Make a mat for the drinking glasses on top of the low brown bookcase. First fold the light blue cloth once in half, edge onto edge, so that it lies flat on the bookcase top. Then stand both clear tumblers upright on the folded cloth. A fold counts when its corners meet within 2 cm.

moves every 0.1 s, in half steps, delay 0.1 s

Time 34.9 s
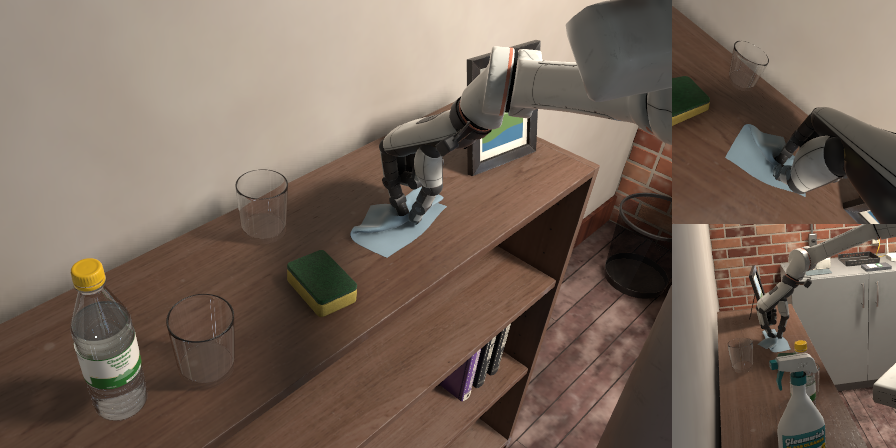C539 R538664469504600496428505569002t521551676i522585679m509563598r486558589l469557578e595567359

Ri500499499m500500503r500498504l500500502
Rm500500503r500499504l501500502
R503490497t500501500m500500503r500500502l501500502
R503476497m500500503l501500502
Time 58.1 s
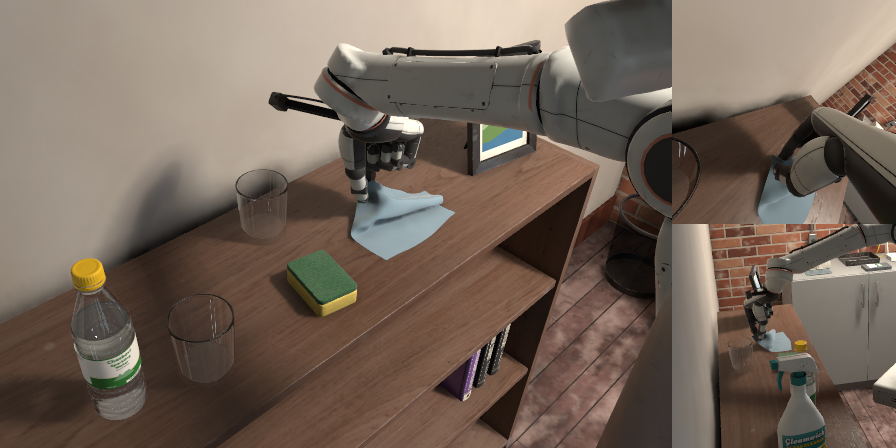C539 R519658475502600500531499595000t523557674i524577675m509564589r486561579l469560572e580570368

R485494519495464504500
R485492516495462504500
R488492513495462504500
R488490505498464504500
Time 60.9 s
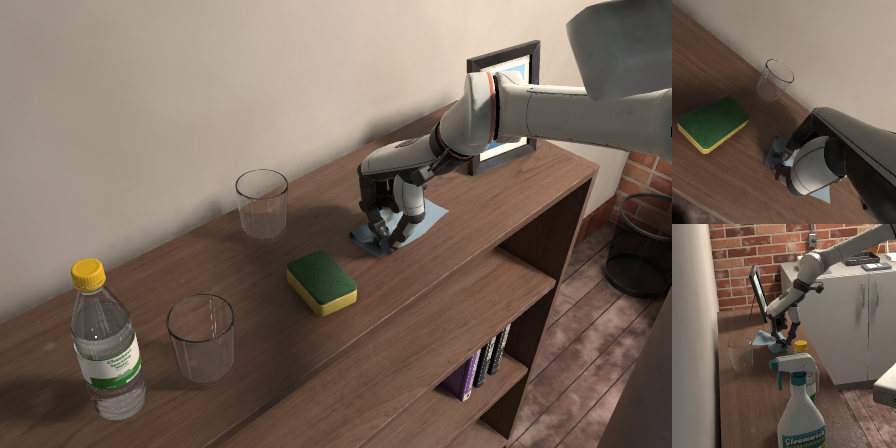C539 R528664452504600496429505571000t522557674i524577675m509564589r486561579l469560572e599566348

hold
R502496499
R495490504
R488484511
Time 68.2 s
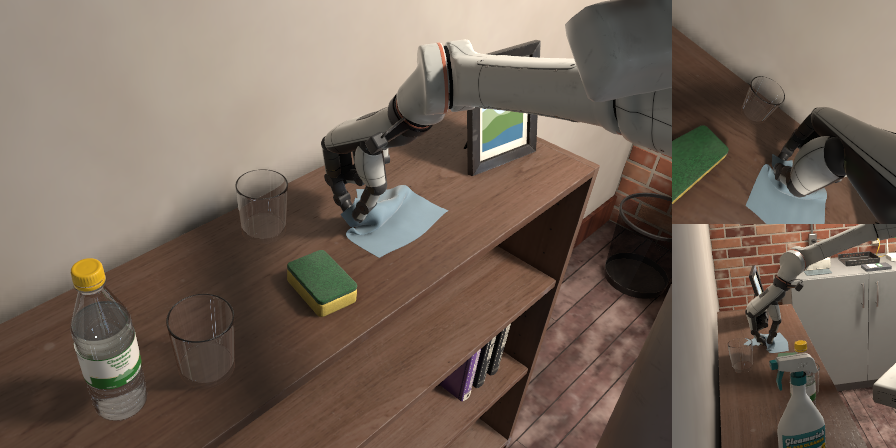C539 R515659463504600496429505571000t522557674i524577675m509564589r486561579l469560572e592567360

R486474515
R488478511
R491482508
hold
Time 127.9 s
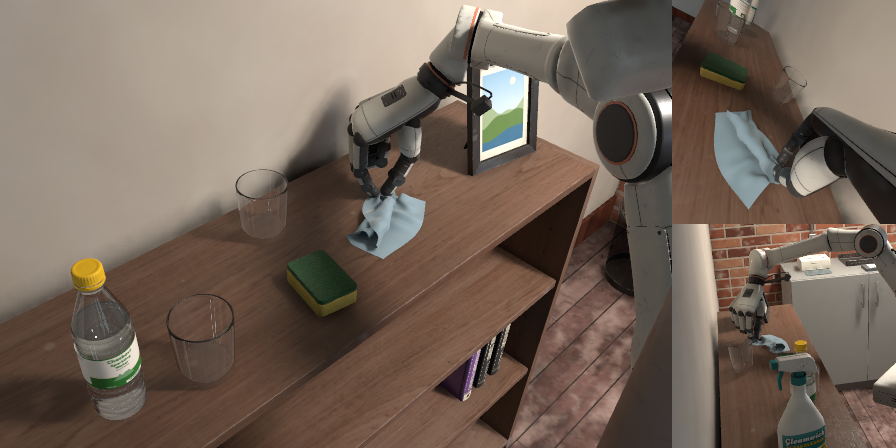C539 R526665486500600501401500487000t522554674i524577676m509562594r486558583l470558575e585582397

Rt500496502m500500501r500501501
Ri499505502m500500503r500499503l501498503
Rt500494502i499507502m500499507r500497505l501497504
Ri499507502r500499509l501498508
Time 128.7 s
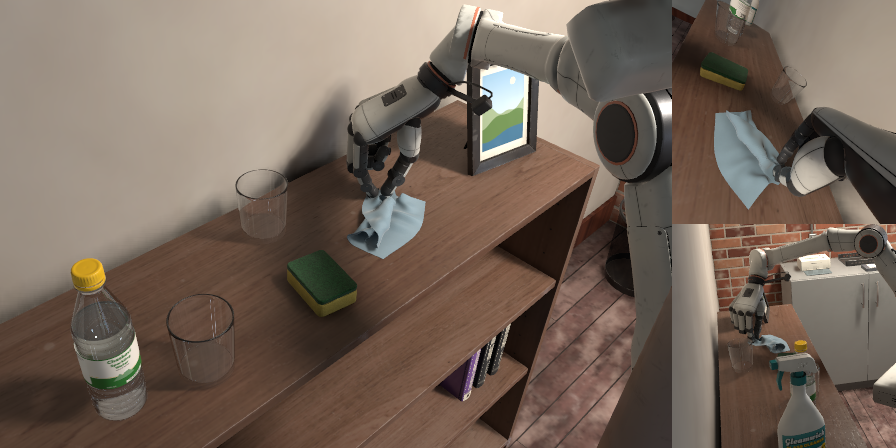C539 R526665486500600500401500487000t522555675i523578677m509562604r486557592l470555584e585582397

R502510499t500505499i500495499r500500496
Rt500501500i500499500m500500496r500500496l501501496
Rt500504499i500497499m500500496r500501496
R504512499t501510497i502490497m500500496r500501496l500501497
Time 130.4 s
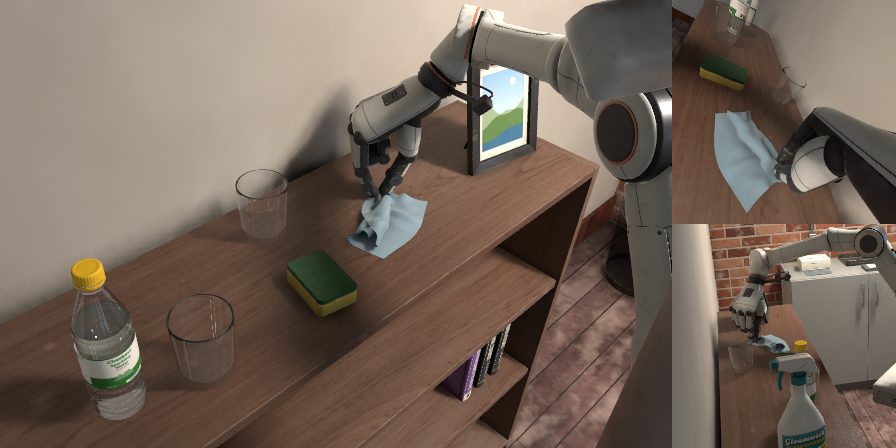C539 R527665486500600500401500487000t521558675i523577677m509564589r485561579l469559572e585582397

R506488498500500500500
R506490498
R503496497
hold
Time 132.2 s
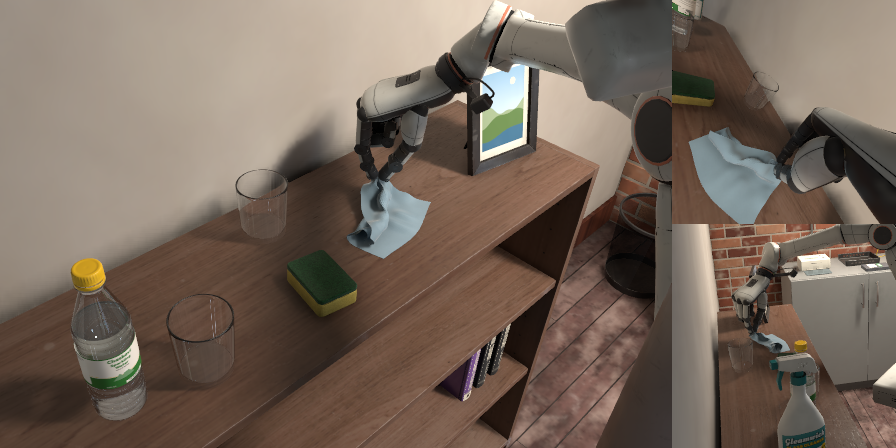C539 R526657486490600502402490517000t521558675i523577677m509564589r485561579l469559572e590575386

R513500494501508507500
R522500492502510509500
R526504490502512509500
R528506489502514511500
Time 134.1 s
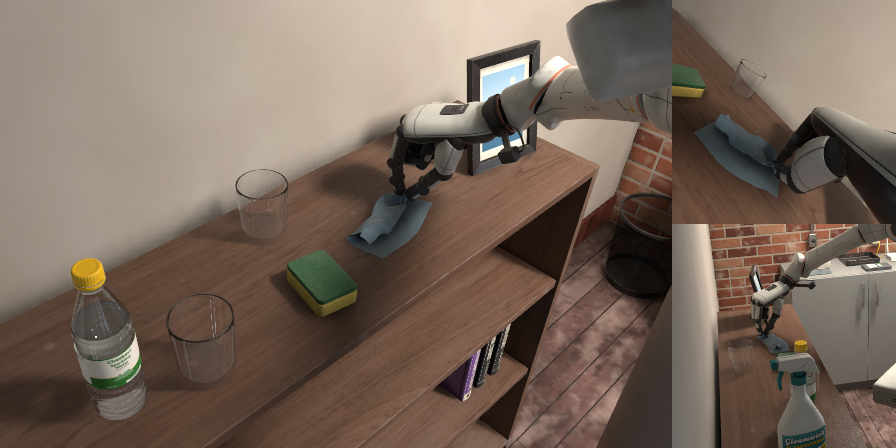C539 R538663483478597511412475541000t521558675i523577677m509564589r485561579l469559572e596570373

R502500499
R500502497
R500504497
R502504499
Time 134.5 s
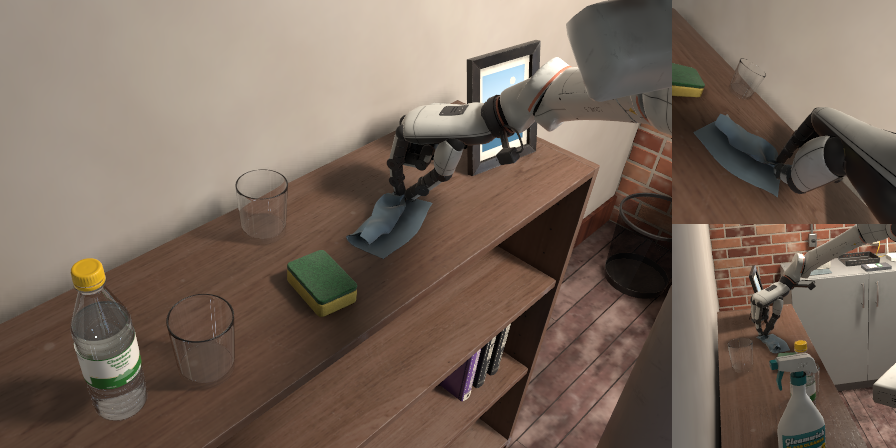C539 R538664484478597511413476542000t521558675i523577677m509564589r485561579l469559572e596570373

hold
R503502497
R502498499
R502498499
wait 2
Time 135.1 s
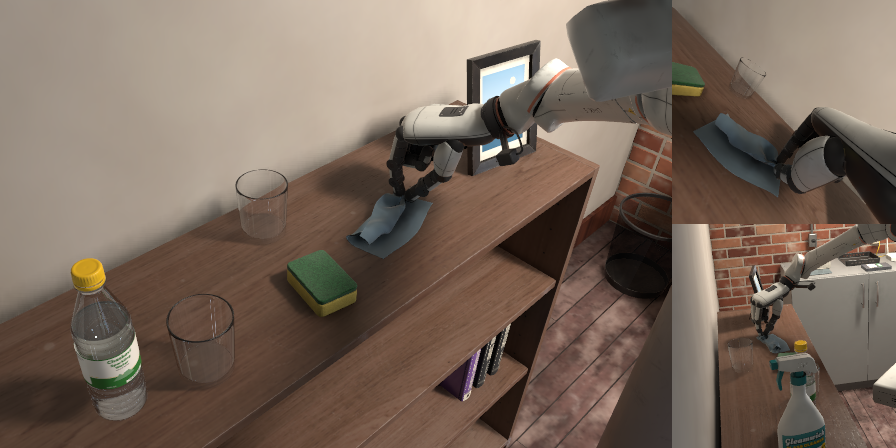C539 R538664484478597511413476542000t521558675i523577677m509564589r485561579l469559572e596570373

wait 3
R503500497499500498500
R503502497
R505502496500502500500
R506502495500504500500
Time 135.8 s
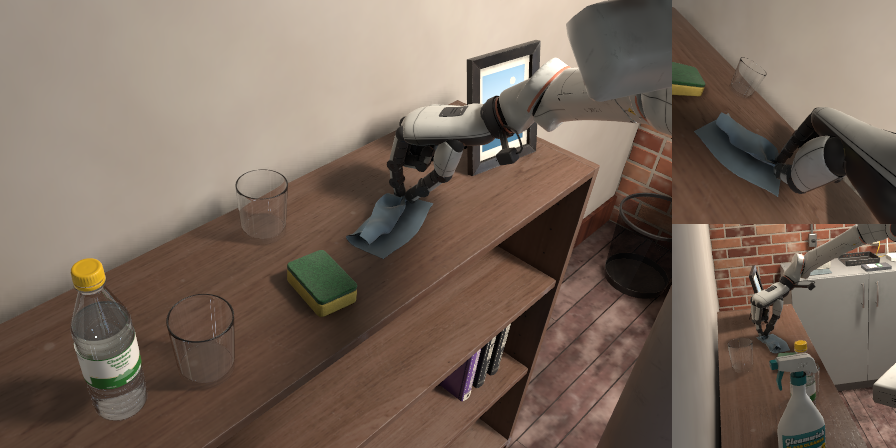C539 R538665483479597510413476543000t521558675i523577677m509564589r485561579l469559572e596570373

R509502495499508498500
R511502498499510498500
R513502497500512497500
R517504495500516497500
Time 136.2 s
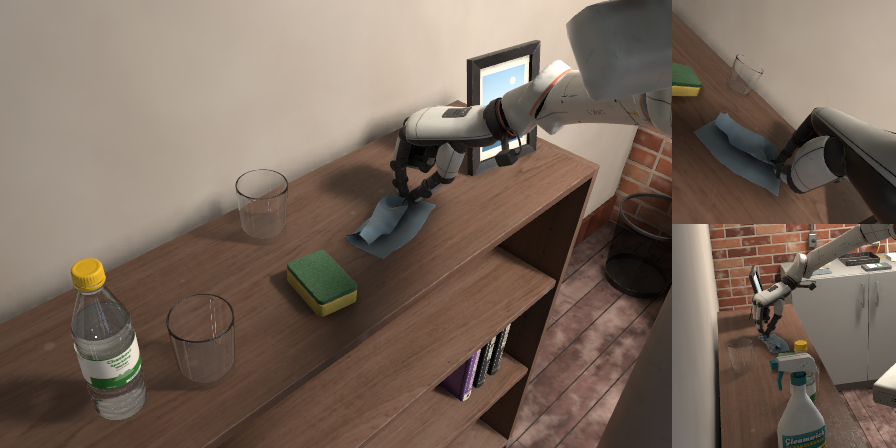C539 R540665483480597511415477548000t521558675i523577677m509564589r485561579l469559572e596569371

R519504494499516498500
R517504495500516497500
R516504497500514497500
R513504497500510497500
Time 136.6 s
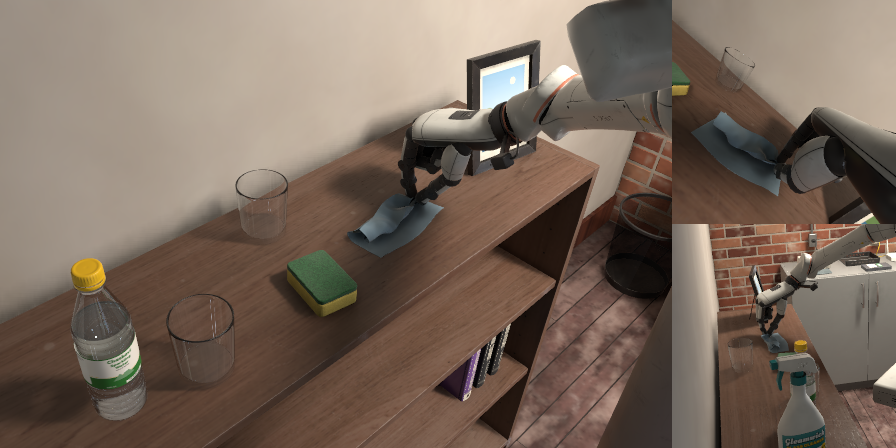C539 R543665482483598513422479559000t521558675i523577677m509564589r485561579l469559572e597568365

R512504495499508498500
R507504496499506498500
hold
R504504499
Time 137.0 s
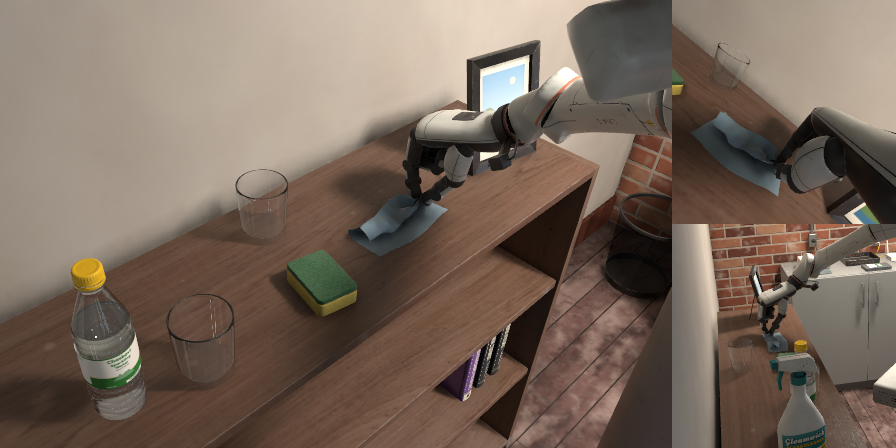C539 R545665482484598513425480562000t521558675i523577677m509564589r485561579l469559572e597568364

hold
hold
R502498499
hold
R503500500t502508497i502490496m500500503r500499502l501499502
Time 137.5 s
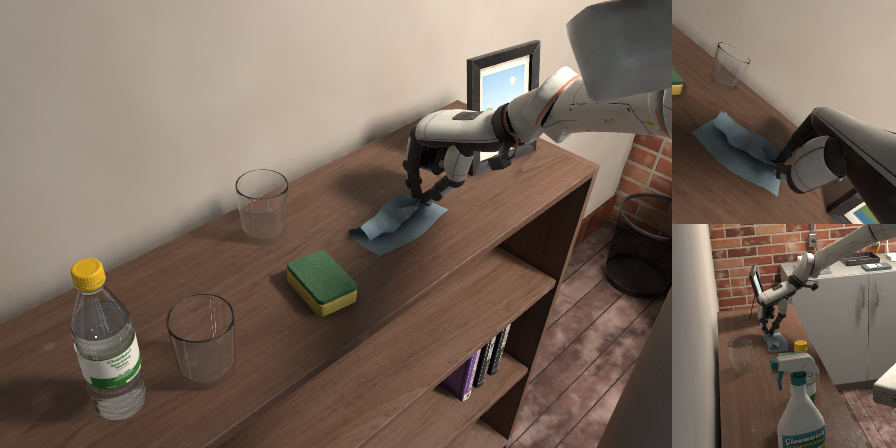C539 R545665482484598512424480562000t521558675i523577677m509564589r485561579l469559572e597568364

Rt501496500i500502499m500500506r500498505l501498505
Rt501488502i499510501m500497511r500497511l502496509
Rt500486502i498511501m500499512r500498507l501497509
Rt500485503i498510502
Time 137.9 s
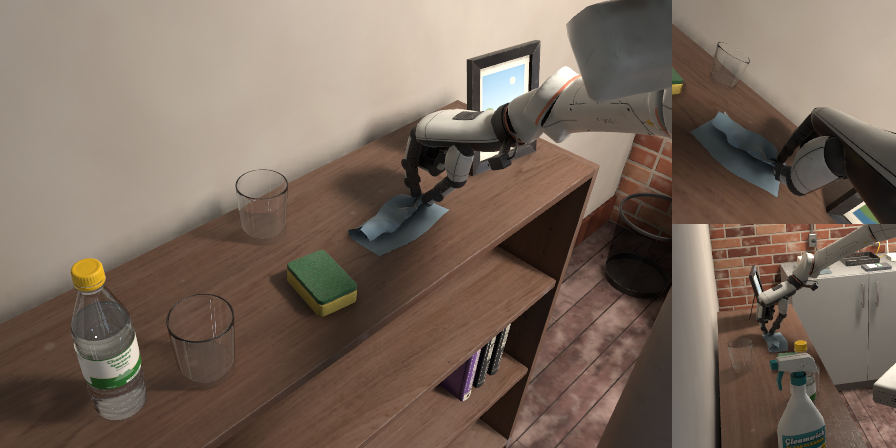C539 R545664482484598513424480562000t522553675i523585678m509561600r486558589l470555581e597567364

Rt500487502i499504501m500500503r500500503
Rt500488502m499500502l500500502
R502502496t500488502i500499500r500500503
R502494496r500500503
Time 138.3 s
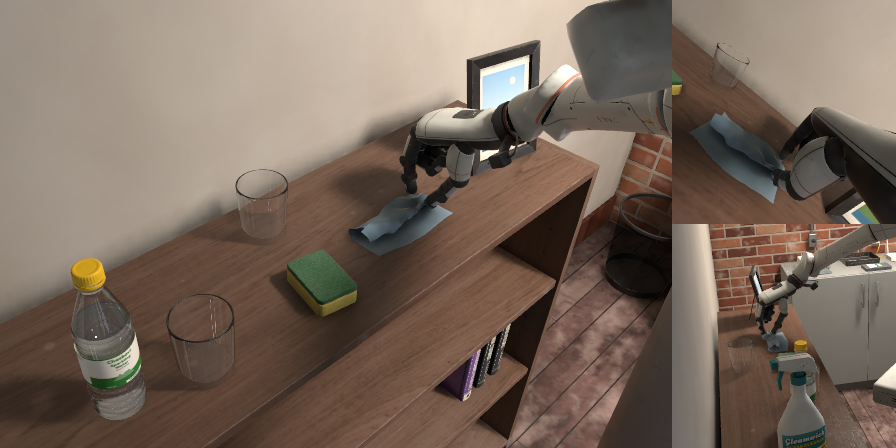C539 R545664482484598513424480562007t522547676i522589679m509562604r486557591l469555584e597567364

R502486499t500487502i500502500m500500501
R498476501496500495500t500489501i500503500
R495468504492500488500t500499500
R491472505490500485500t500505499i499502500
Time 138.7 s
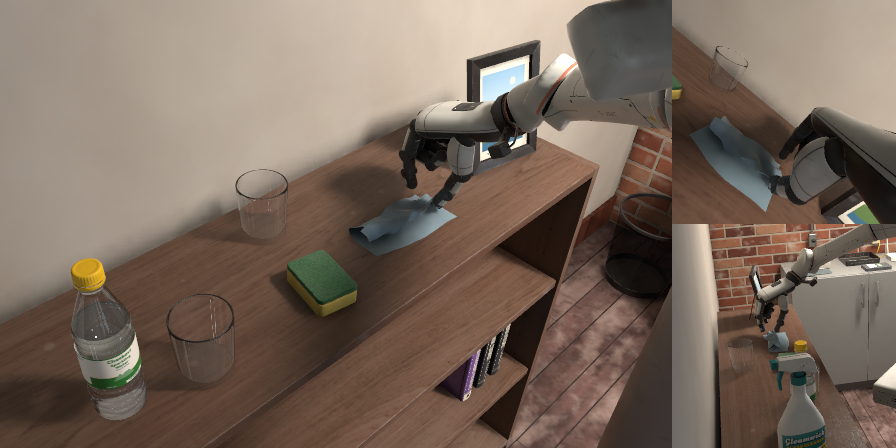C539 R545660482488599510424485563022t521533678i522591678m509562606r486557594l469555585e596567363

R491478505491502487500t500507499
R497486503493502492500t500505499
hold
hold
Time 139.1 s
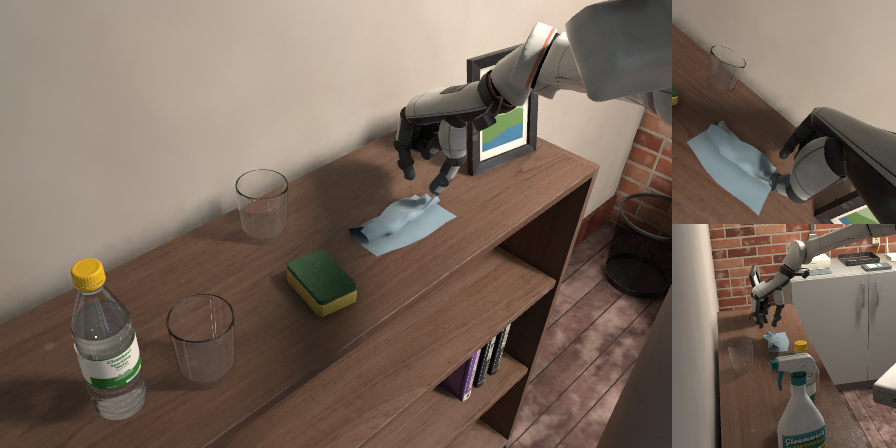C539 R544657483495600504424493564015t522540677i522591678m509562606r486557594l469555585e595568365

R502498499
R500498497502498499500
R495492494500496497500i500501500
R485486486496492495500m499500500
R473484473493488492500i501501500
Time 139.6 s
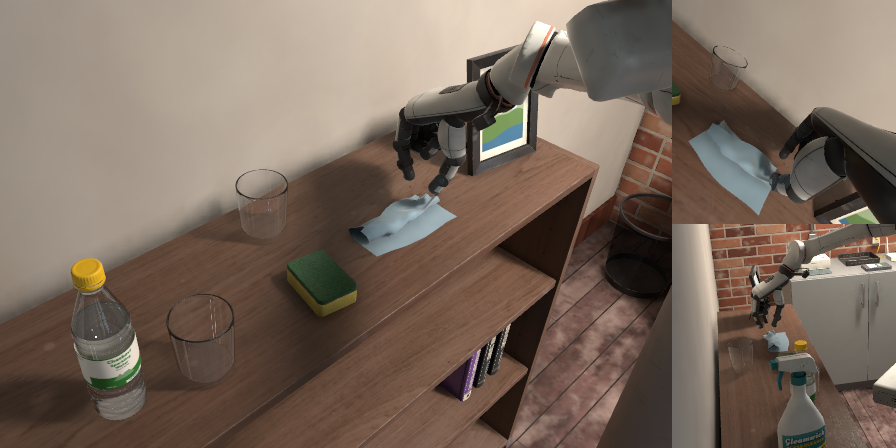C539 R543656482496600504422495562015t522540677i522591678m509562606r486557594l469555585e595568366

R463484458494484490500
R454488445495482488500
R449498436494482490500
R445502431492482491500
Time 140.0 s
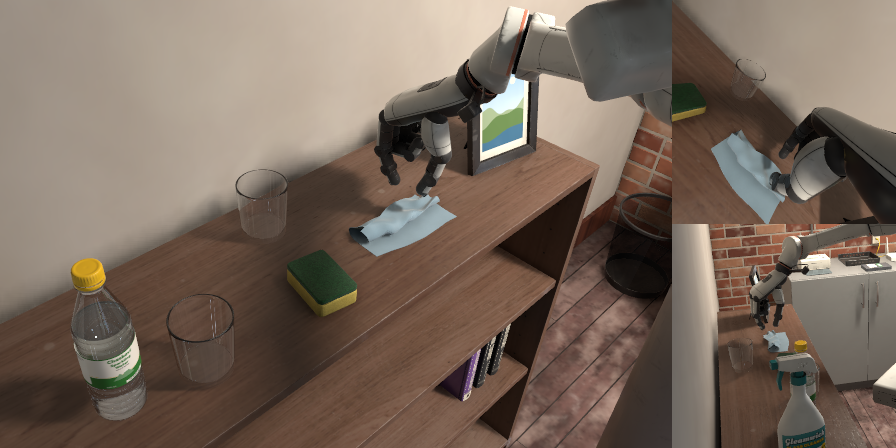C539 R534654472504600500415503553015t522540677i523591678m508562606r486557594l469555585e594568363

R449502433495482491500
R452502436495482491500m499500500
R456506440495484494500
R468518454495488497500
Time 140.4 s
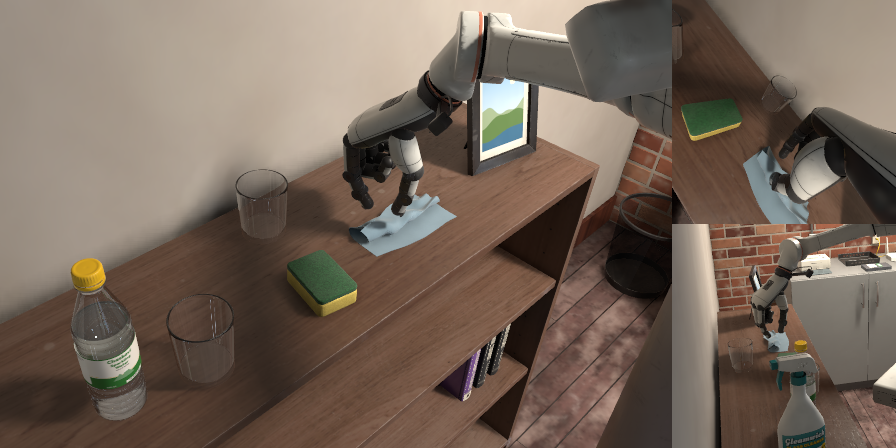C539 R524654460511599497410511542015t522540677i523592678m508562606r486557594l469555585e593567361

R482530470496494498500i500501500m499500500
R494534484
R502530490i501501500m498500499
R510518499
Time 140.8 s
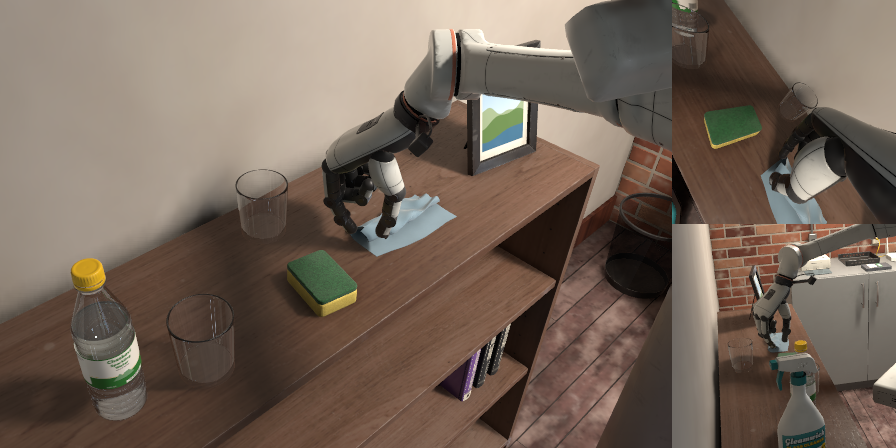C539 R519661452514599495408514536015t522540677i524591678m507562606r486557594l469555585e592567361

R515508505i501501500
R518500508m499499500
R517498507m499499500
R511498504i500501500m498499500
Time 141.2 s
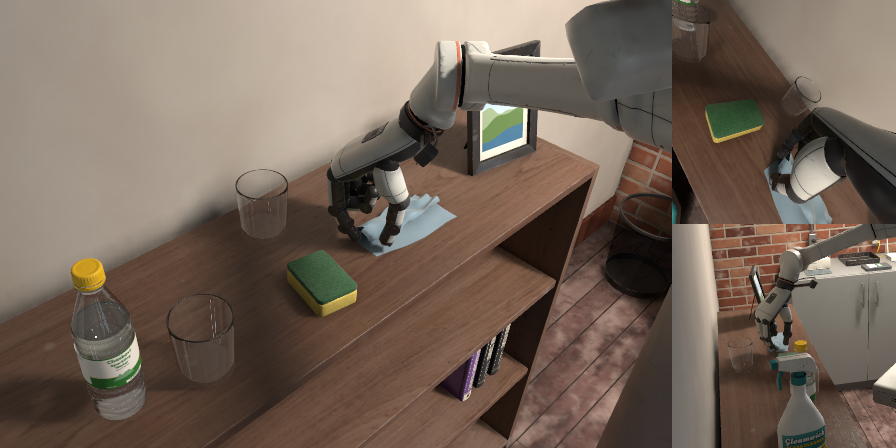C539 R522663454513599495408514536015t522540677i525591678m505562606r486557594l469555585e592567361

Ri501501500
Ri500501500m499500499
Ri498501500m501500499
R503498500
R507498502
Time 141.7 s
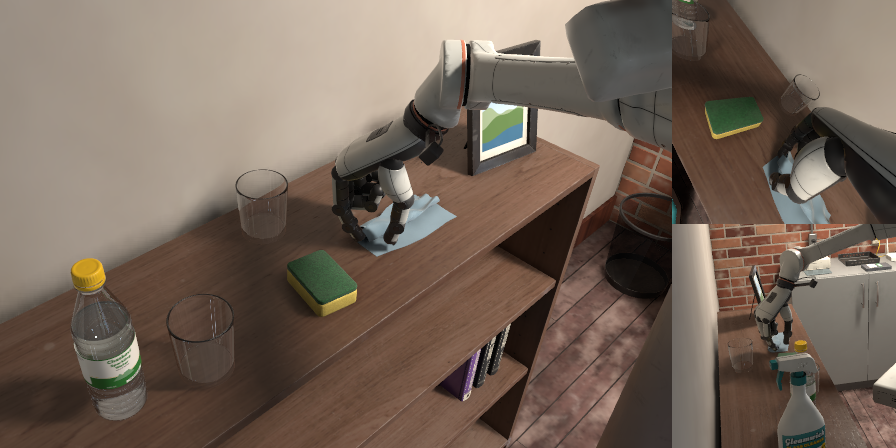C539 R522663454513599495408514537015t522540677i526591678m505562606r486557594l469555585e592567361

R511496501i499501500
R513494499i499501500
R513494499
R514496498i498501500m501500500
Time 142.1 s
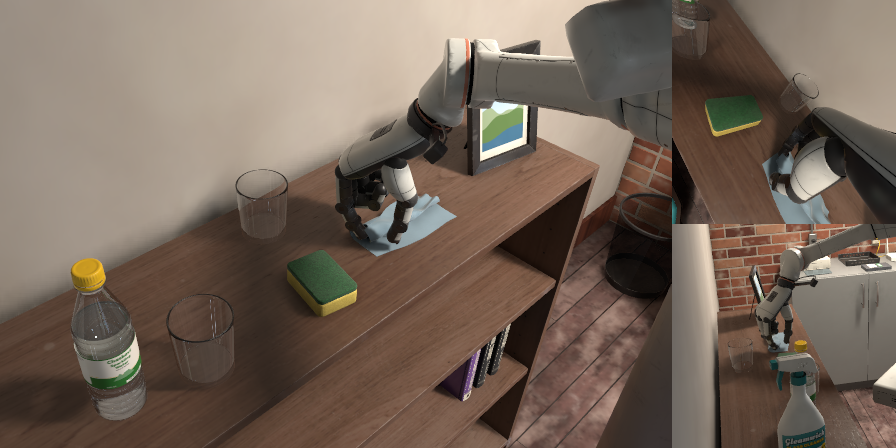C539 R524662454513599495408514536015t522540677i525591678m506562605r486557594l469555585e593567361

R513496497
R509496498
hold
R502498499i499500500m501500500
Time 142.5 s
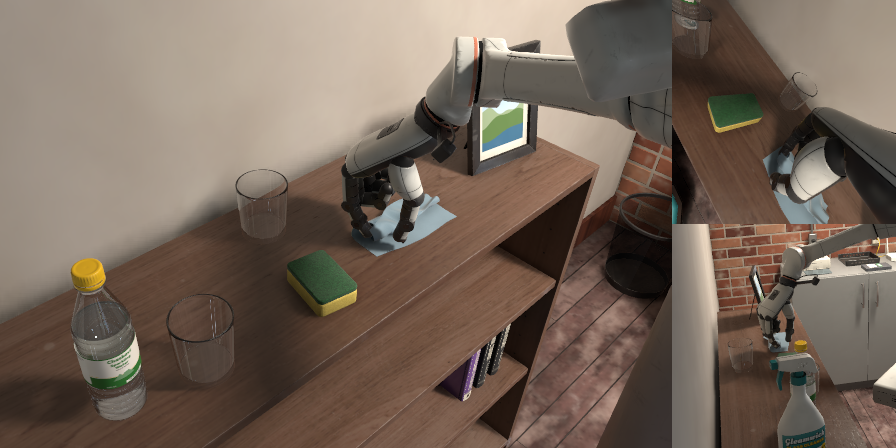C539 R526662454513599495408514537015t522540677i524592678m507562605r486557594l469555585e593567360

hold
Rt500503500i498499500m502500500
R500498497499502498500i499498499m501500500
R500498497499504498500t500507498i500493498m501500497r500500497l501501498
R499498498499506498500t500503500i500496500m500500501r500499500l501500500
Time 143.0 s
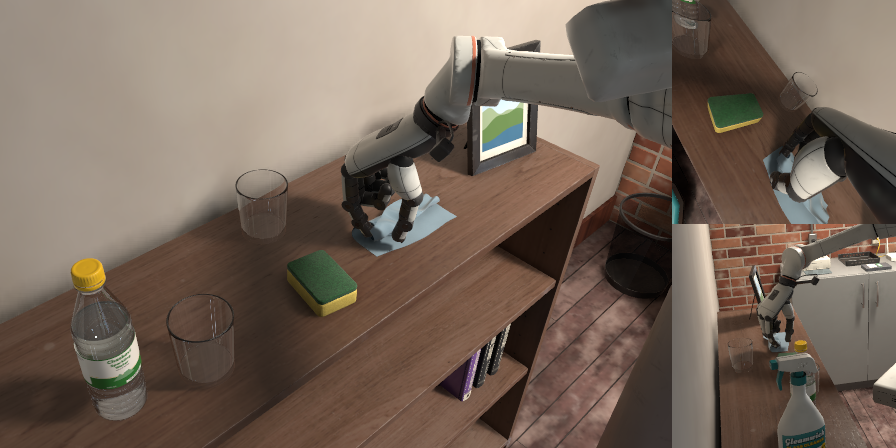C539 R526662454514599494409515538011t522544676i522590677m509562604r486557593l469555584e593567360

R497498500499506498500t499503501i499499501m500500501r500500501
R496498498500504497500t499500501i499500501
R496498498500504497500t500503500i500496500
R497498500499506498500t500505500i500495500
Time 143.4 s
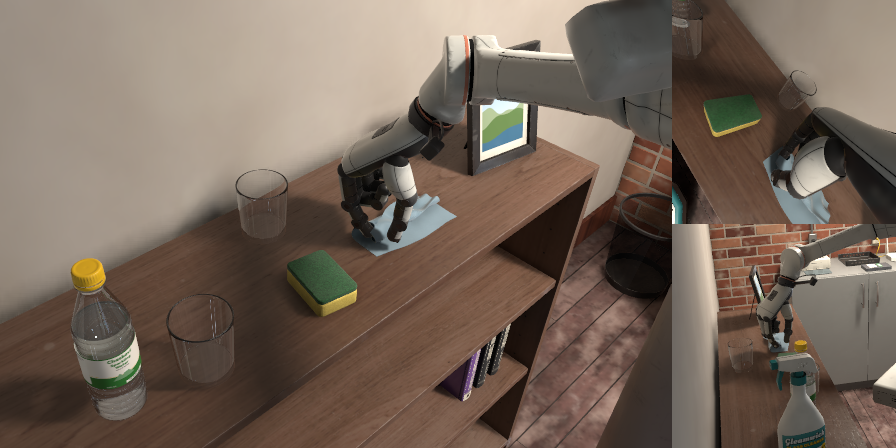C539 R525662454515599493410517541007t521547677i522588678m509562605r486557594l470555585e593567360

R497498500499506498500i500495500
R497500500499504498500t500504500i501495500
R497500500500504497500t500505500i501495500
R497498500500506497500t500505500i501495500
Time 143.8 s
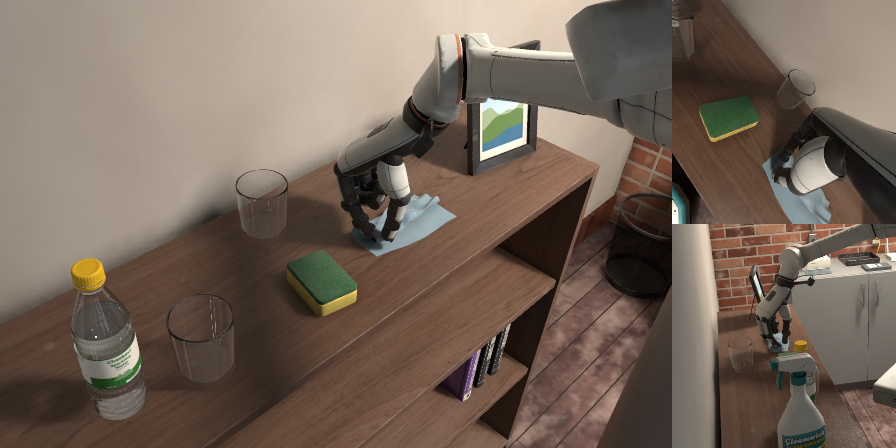C539 R524662454517598491413519545000t522552677i523581678m509562605r486557594l470555585e592567361

R497496500500506500500t500505500i500495500
R500498500t500505500i500495500
R502500499500500500500t500505500i501495500
R502498499t500505499i501494499
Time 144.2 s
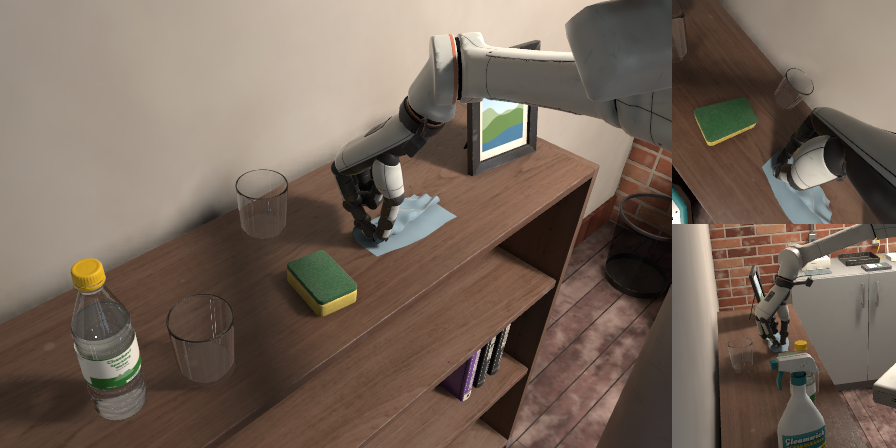C539 R523662454517598491414519547000t521557677i523577679m509562605r486557594l470555585e592567361

Rt500502499i501493498
Rt500507498i501492498r500500499
Rt501514495i502486495m500500496r500500496l500501497
Rt502521493i504481493m500499495l501501496
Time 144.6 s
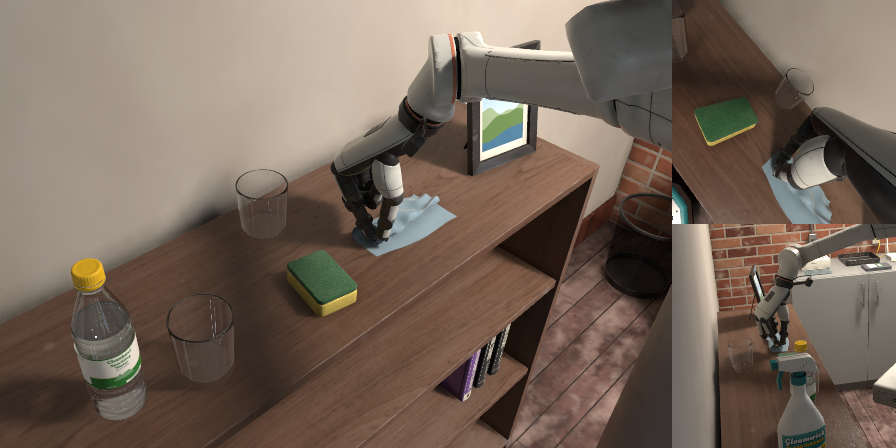C539 R523662454517598491414519547000t521556678i523575679m509562605r486557593l470555584e592567361

Rt502522492i504480492r500500496
Ri503481493m500500495r500500496l501501496
Rm500500495r500500496
Rr500501496l501501497
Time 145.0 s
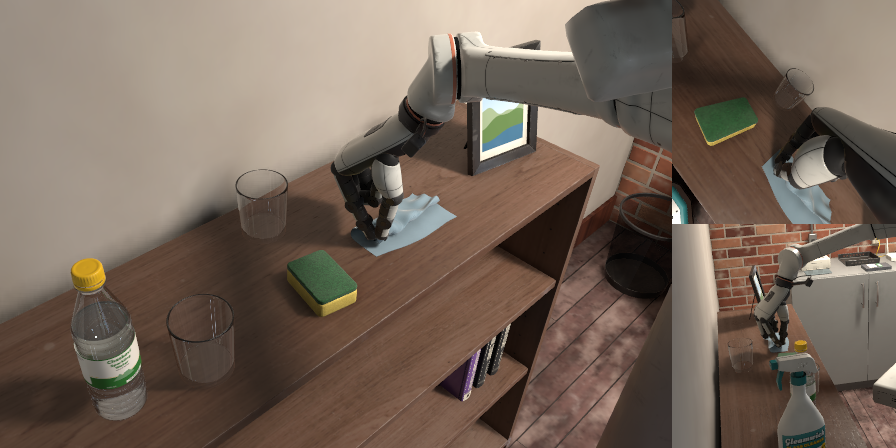C539 R523662454517598491414519547000t520558677i525574679m509561598r486557587l470557579e592567361

Rm500500496r500501496l500501497
Rt503520493m500500496r500501496l500501497
Rm500500496r500501496l500501497
Rm500501496r500501496l500501497
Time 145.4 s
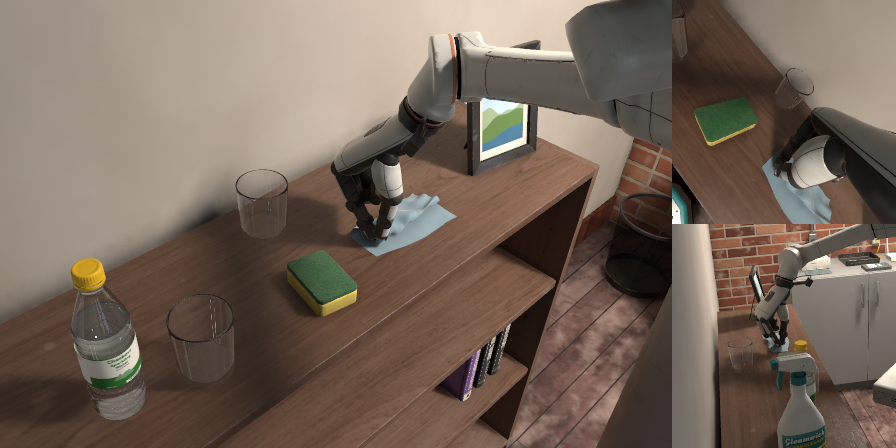C539 R523662454517598491414519547000t520558677i524574679m509561593r486558583l470558575e592567361

hold
Rm500502498r499502498l500501498
hold
Rr499502499
R503496500501502502500m500501499
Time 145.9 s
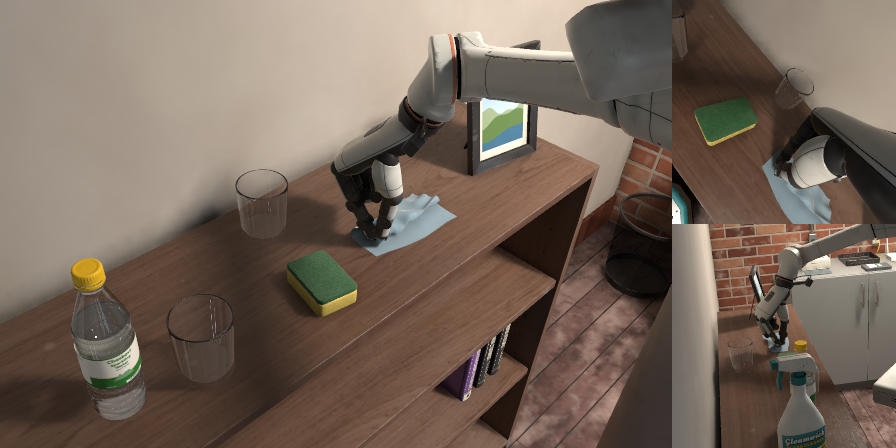C539 R523662454517598491414519547000t520558677i524574679m509563589r486560580l469559572e592567361

R503492500503504503500
R500488500502508506500
R498484501505512509500
R498482504506512510500
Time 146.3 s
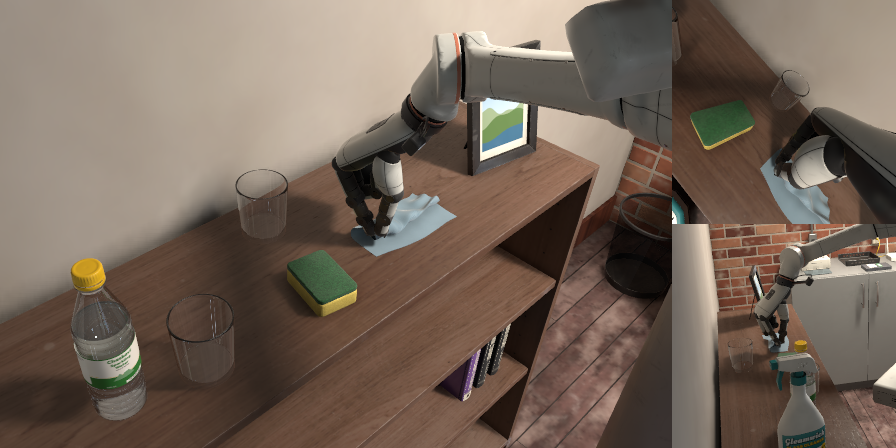C539 R522660455513599492416515552000t520558677i524574679m509564589r485561579l469560572e593567359

R497482505505512509500
R494486505504512507500
R494488505505512506500
R497490503504508505500
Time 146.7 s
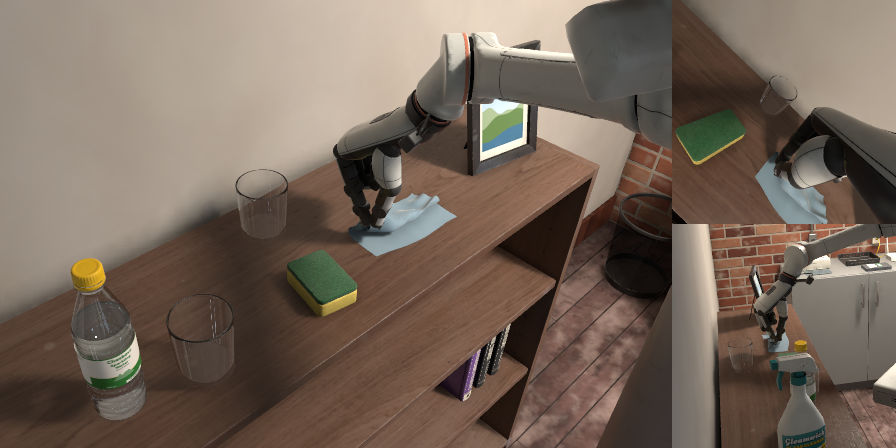C539 R521657457506600495420508560000t520558677i524574679m509564589r485561579l469560572e595567356

hold
hold
hold
R500494503501504502500
R497490505504508505500
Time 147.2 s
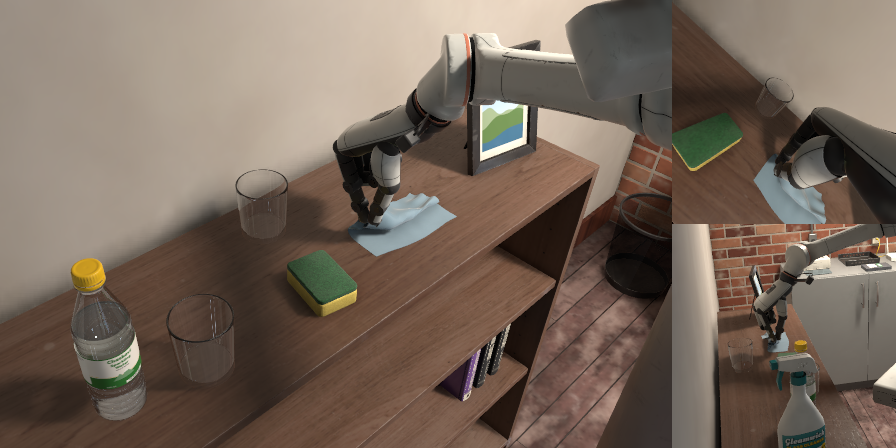C539 R520656457505600496421507561000t520558677i524574679m509564589r485561579l469560572e595566355

R494484508505510506500
R492482509505510506500
R491482511505512506500
R489484512505512506500
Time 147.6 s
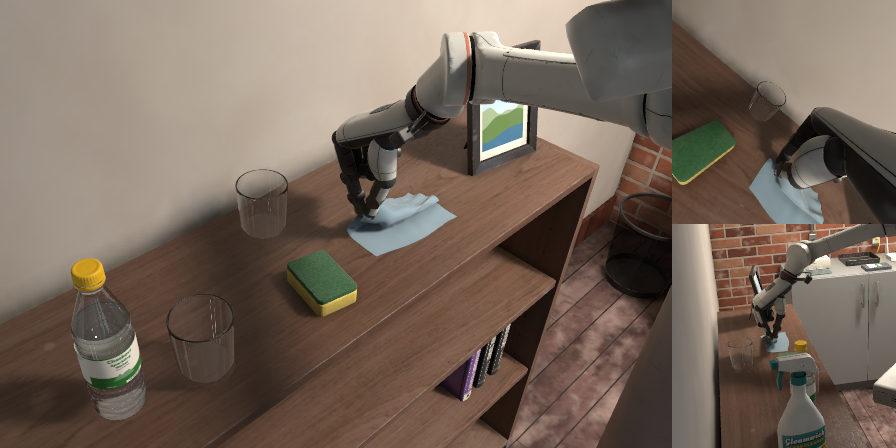C539 R518653459501600499426502567000t520558677i524574679m509564589r485561579l469560572e596566354

R489484515505510506500
R489486515505510503500
R491488511504510502500
R494490508503508503500
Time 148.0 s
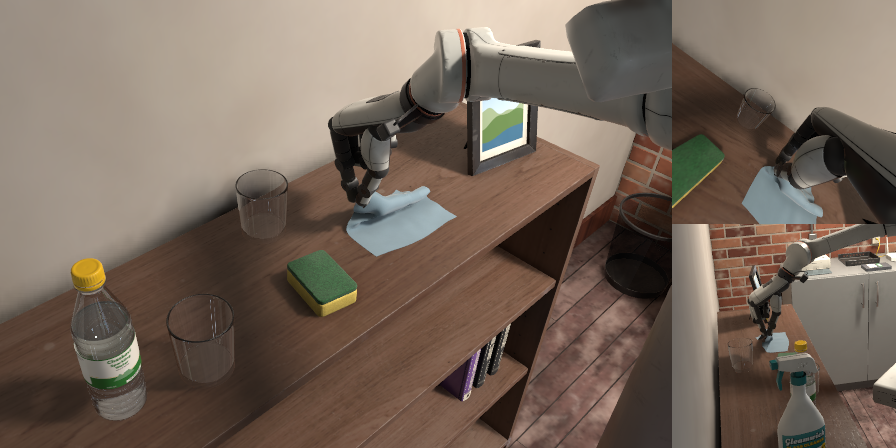C539 R515650463498600502432497573000t520558677i524574679m509564589r485561579l469560572e595566354

R498494504501504502500
R501498502
hold
hold
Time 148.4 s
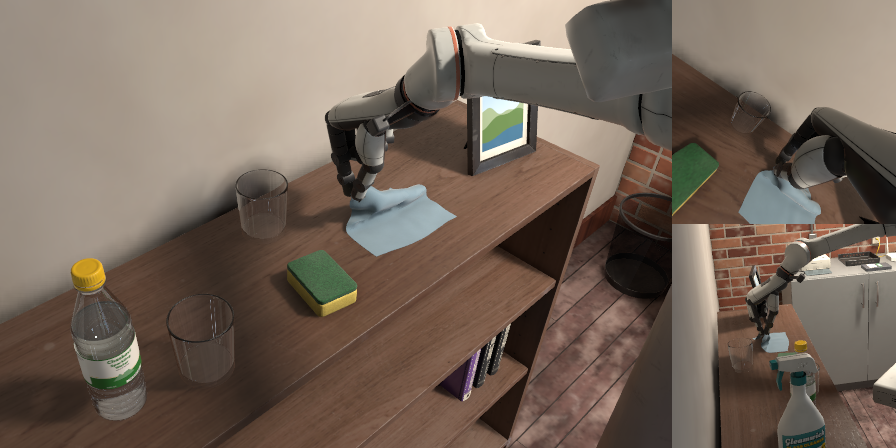C539 R514650464498600503434496575000t520558677i524574679m509564589r485561579l469560572e595566355

hold
R505500493503502503500
R507504486505504506500
R510508481509504508500
R510512478512504511500
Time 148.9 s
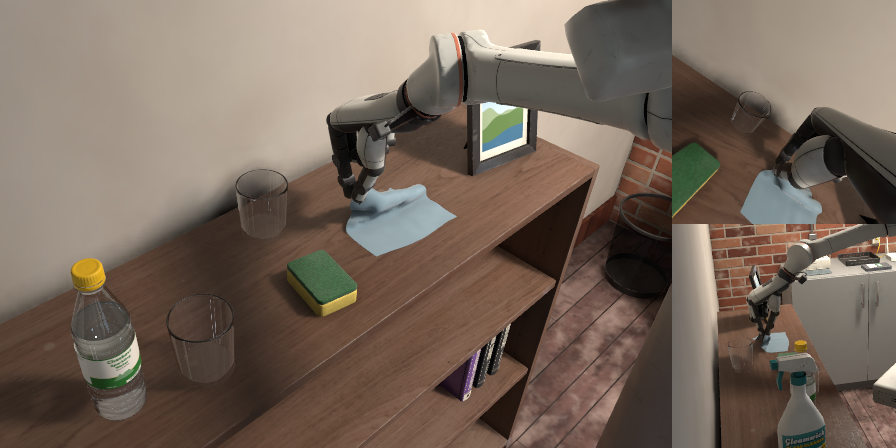C539 R515650462495600506435493576000t520558677i524574679m509564589r485561579l469560572e597566351

R511512477512504511500
R513514478511504509500
R511516479511504509500
R511516479511504509500
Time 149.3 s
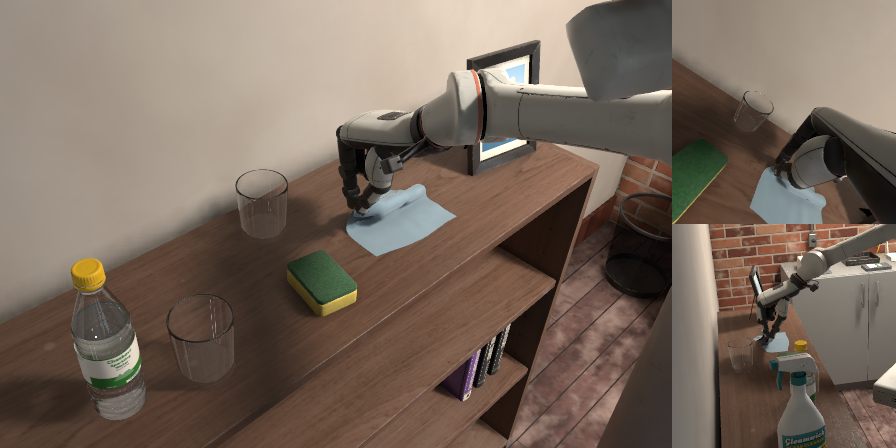C539 R516654458488598515439481577000t520558677i524573679m509564589r485561579l469560572e602566343

R511512482509504508500
R509508486508502506500
R505504493
R503502497
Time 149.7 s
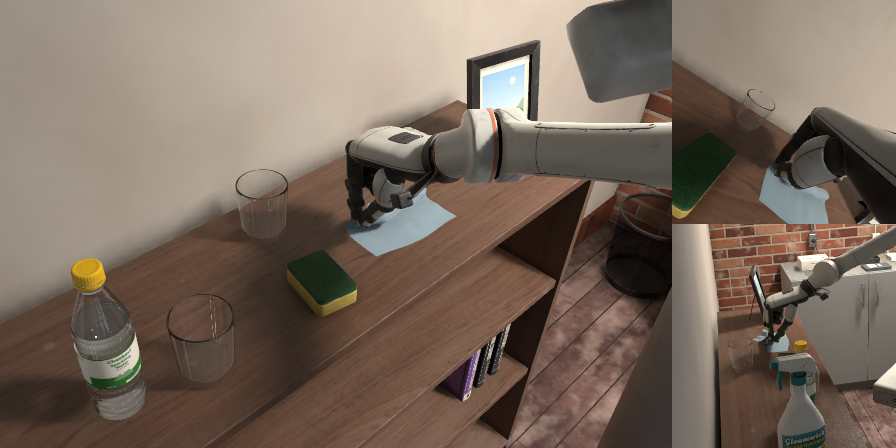C539 R518656455483596522442472576000t520558677i524573678m509564589r485561579l469560572e605567339

hold
R503500500
hold
hold
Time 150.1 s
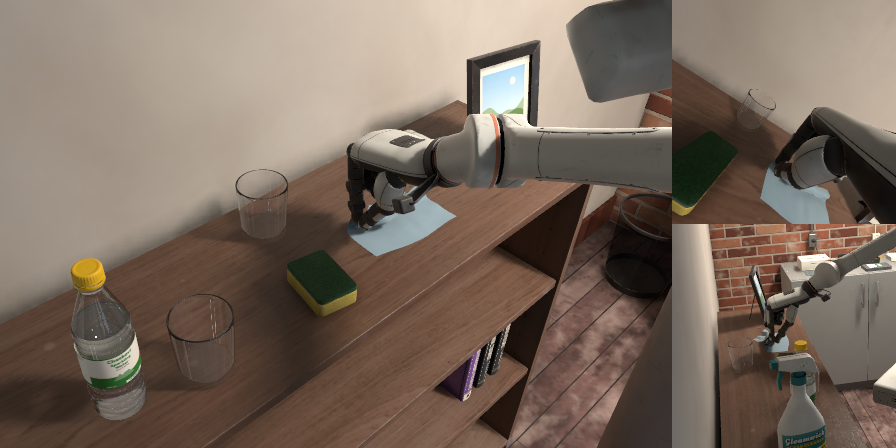C539 R518656455483596522441472576000t520558677i524573678m509564589r485561579l469560572e605567339

hold
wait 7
R507502496497498500500
R509504492493494501500
R512504489490490501500
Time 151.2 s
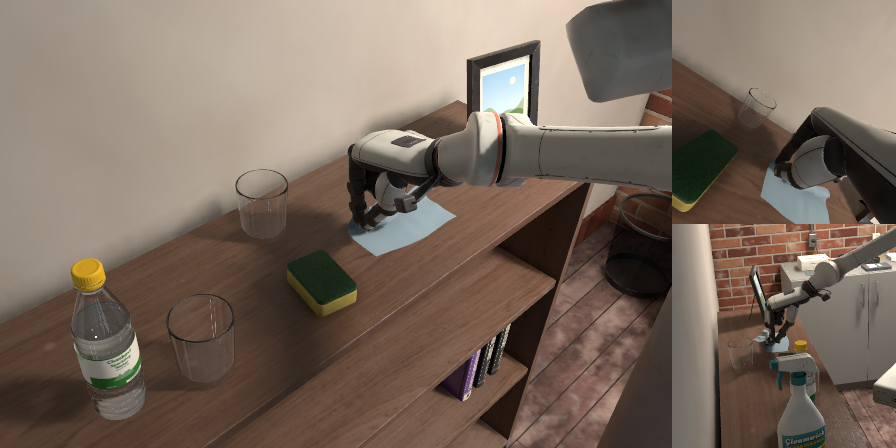C539 R519657454483597519440474576000t520558677i524573678m509564589r485561579l469560572e605567339

R512506487489486499500
R514510488490488501500
R514512488493490504500
R512512489495492504500
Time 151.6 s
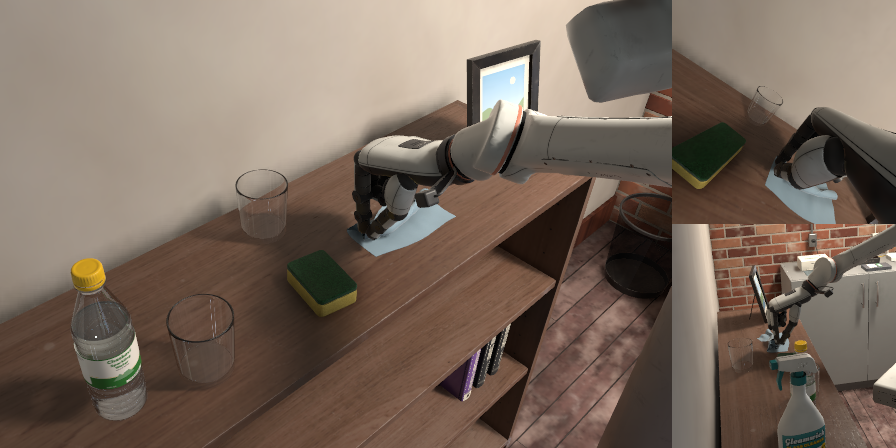C539 R521660451481598511433479571000t519558677i524573678m509564589r485561579l469560572e604567339

R512510492497496503500
R506508495497498503500
R503502497
hold
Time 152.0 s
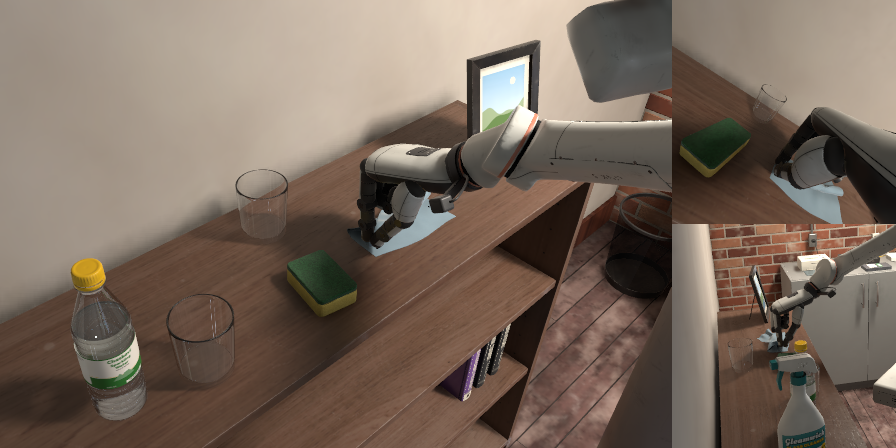C539 R522661450479597509432479570000t519558677i524573678m509564589r485561579l469560572e603567339

R503498500
hold
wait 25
R497494505500500497500
R491488514498502494500
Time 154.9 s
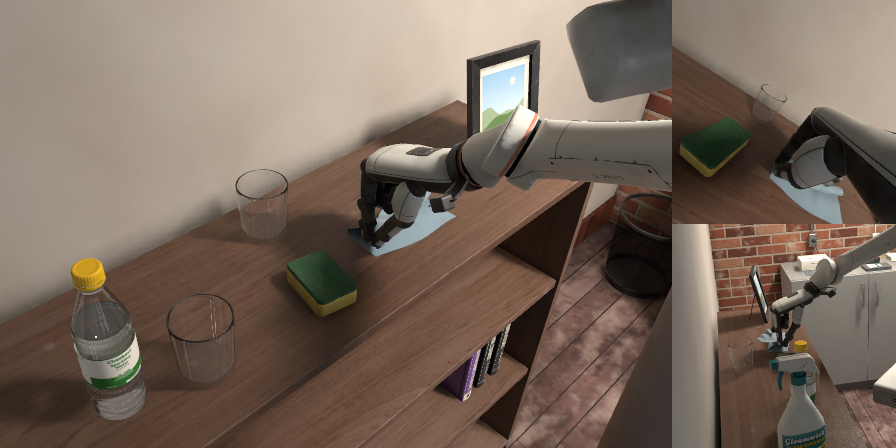C539 R522661450479597509432479570000t519558677i524573678m509564589r485561579l469560572e603567339

R486482520496502493500
R486480526496502490500
R483480529496504490500
R482482531498504491500
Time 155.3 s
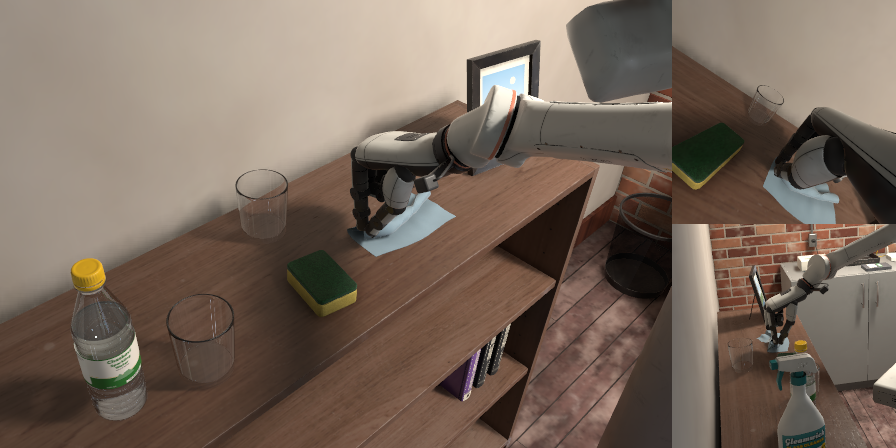C539 R520658454485599507432485572000t519558677i524573678m509564589r485561579l469560572e601566344

R482486531498504491500
R481490530498504491500
R479494531498504491500
R481494533499504493500
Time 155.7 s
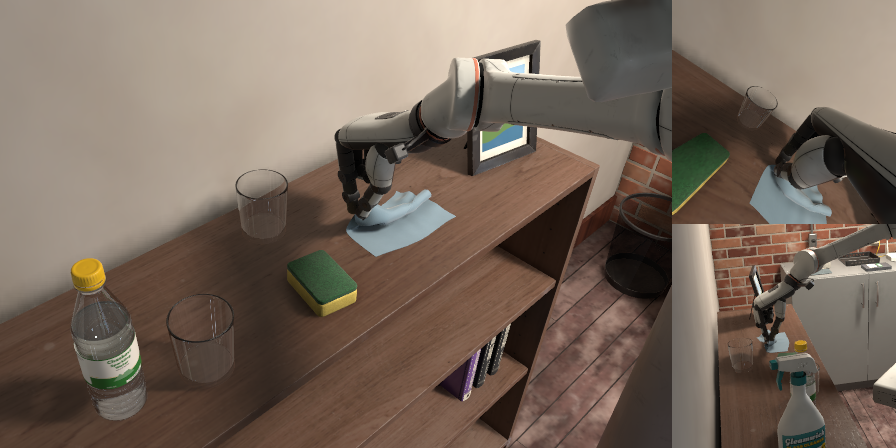C539 R515655462493600504434493574000t519558677i524574679m509564589r485561579l469560572e595566354

R482496531500504494500
R481500530500504494500
R481504530499504496500
R484508530497504497500
